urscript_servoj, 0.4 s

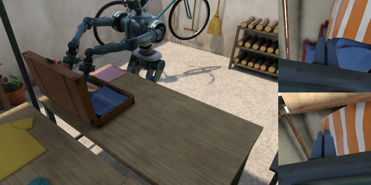R joints 101 12 -125 53 -74 53 -54, 684 -133 165, 38 2 -92, -92 -5 -38, 3. L joints 91 6 -102 49 82 -67 -40, 671 61 161, 37 3 -93, -93 -5 -37, 3. Torso joints 375. Base. Camera 1417 1344 1013, -59 -58 -56, -69 72 -2
servoj([1.7695, 0.2157, -2.1796, 0.9322, -1.2950, 0.9240, -0.9434]) # right
rq_move(249) # right
servoj([1.5950, 0.0996, -1.7852, 0.8505, 1.4332, -1.1719, -0.6986]) # left
rq_move(249) # left
set_torso([0.375])
set_base([0.000, 0.000, 0.0000])

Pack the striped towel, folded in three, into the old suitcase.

servoj([1.7012, 0.1696, -2.1720, 0.8101, -1.2996, 0.8988, -0.9881]) # right
servoj([1.5474, 0.0506, -1.7871, 0.7293, 1.4098, -1.1207, -0.7474]) # left
rq_move(254) # left
